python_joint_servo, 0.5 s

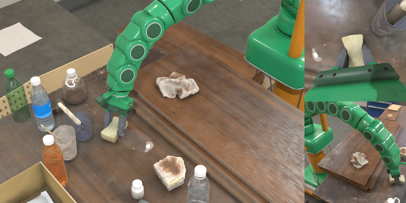R joints -67 23 -10 11 20 17 144, 144 863 18, -13 32 -94, 93 37 0, 41. Camera -768 1446 1138, 56 -47 -68, -65 -76 -2
arm.servo_j([-1.168, 0.400, -0.174, 0.188, 0.353, 0.292, 2.514])
arm.gripper.move(0.041)

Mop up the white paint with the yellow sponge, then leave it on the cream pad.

arm.servo_j([-1.171, 0.395, -0.175, 0.189, 0.355, 0.294, 2.519])
arm.gripper.move(0.039)
